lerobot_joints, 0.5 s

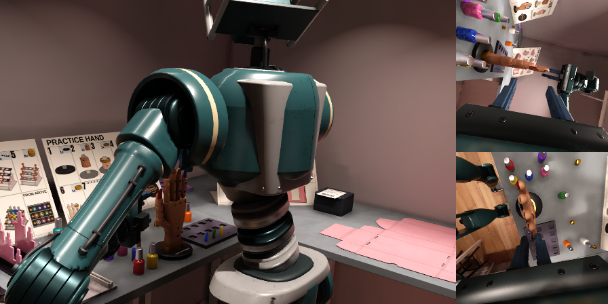R joints 107 47 -103 129 -83 82 -11, 347 -154 246, 3 0 -100, 100 0 3, 14. L joints -13 51 -36 130 137 -17 -18, 291 43 182, 38 -93 0, 0 0 100, 56. Torso joints 453. Base. Camera -479 772 527, 58 -79 -18, -79 -60 7
{"right_j1.pos": 107.0, "right_j2.pos": 47.4, "right_j3.pos": -103.1, "right_j4.pos": 128.5, "right_j5.pos": -83.0, "right_j6.pos": 82.1, "right_j7.pos": -10.6, "right_grip.pos": 13, "left_j1.pos": -12.6, "left_j2.pos": 51.5, "left_j3.pos": -36.3, "left_j4.pos": 129.9, "left_j5.pos": 136.8, "left_j6.pos": -16.6, "left_j7.pos": -18.3, "left_grip.pos": 51, "t1.pos": 453.5, "forward.pos": 0.0, "left.pos": 0.0, "turn_left.pos": 0.0}

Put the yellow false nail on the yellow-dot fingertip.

{"right_j1.pos": 109.3, "right_j2.pos": 55.3, "right_j3.pos": -101.4, "right_j4.pos": 129.8, "right_j5.pos": -79.7, "right_j6.pos": 86.2, "right_j7.pos": -17.5, "right_grip.pos": 13, "left_j1.pos": -12.6, "left_j2.pos": 51.5, "left_j3.pos": -36.3, "left_j4.pos": 130.0, "left_j5.pos": 136.7, "left_j6.pos": -16.5, "left_j7.pos": -18.3, "left_grip.pos": 51, "t1.pos": 453.5, "forward.pos": 0.0, "left.pos": 0.0, "turn_left.pos": 0.0}
